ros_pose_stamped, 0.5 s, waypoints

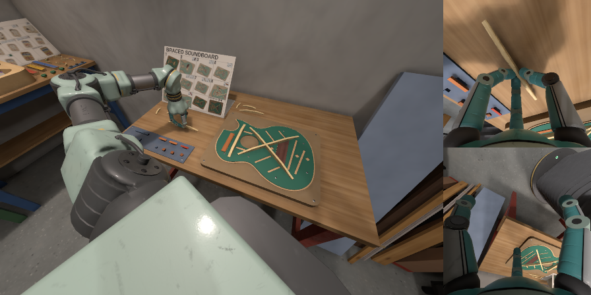R 332 -299 220, 0 0 -100, -35 94 0, 142, tips 0 -82 147, 71 41 147, -71 41 147. L 344 606 26, 0 0 -100, 93 37 0, 6, tips 0 13 147, 9 -6 146, -7 -6 146. Base. Head 45 50. Camera 79 56 530, 45 45 -77, 71 -71 0
right_pose: {position: {x: 0.3319, y: -0.2987, z: 0.2200}, orientation: {x: -0.176, y: 0.984, z: 0.002, w: 0.001}}
right_gripper: {position: 0.1421}
right_thumb: {thumb_x: 0.0000, thumb_y: -0.0818, thumb_z: 0.1467}
right_index: {index_x: 0.0707, index_y: 0.0408, index_z: 0.1467}
right_middle: {middle_x: -0.0708, middle_y: 0.0408, middle_z: 0.1467}
left_pose: {position: {x: 0.3442, y: 0.6061, z: 0.0259}, orientation: {x: 0.561, y: 0.828, z: 0.000, w: 0.000}}
left_gripper: {position: 0.0056}
left_thumb: {thumb_x: 0.0000, thumb_y: 0.0126, thumb_z: 0.1470}
left_index: {index_x: 0.0085, index_y: -0.0063, index_z: 0.1456}
left_middle: {middle_x: -0.0065, middle_y: -0.0064, middle_z: 0.1464}
base: {forward: 0.0000, left: 0.0000, turn_left: 0.000}
head: {pan: 0.785, tilt: 0.870}

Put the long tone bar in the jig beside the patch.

right_pose: {position: {x: 0.3319, y: -0.2987, z: 0.2200}, orientation: {x: -0.176, y: 0.984, z: 0.002, w: 0.000}}
right_index: {index_x: 0.0707, index_y: 0.0407, index_z: 0.1468}
right_middle: {middle_x: -0.0707, middle_y: 0.0407, middle_z: 0.1468}
left_pose: {position: {x: 0.3443, y: 0.6055, z: 0.0487}, orientation: {x: 0.560, y: 0.828, z: 0.001, w: 0.001}}
left_gripper: {position: 0.0000}
left_thumb: {thumb_x: 0.0000, thumb_y: 0.0052, thumb_z: 0.1434}
left_index: {index_x: 0.0045, index_y: -0.0014, index_z: 0.1436}
left_middle: {middle_x: -0.0025, middle_y: -0.0004, middle_z: 0.1434}
